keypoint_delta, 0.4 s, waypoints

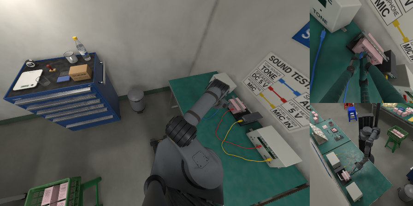R 632 786 475, 83 52 22, 50 -86 13, 13. Base. Camera 850, 0 85 53, 100 0 0

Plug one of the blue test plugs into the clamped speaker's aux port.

R507501502508487501494509497 B500500500
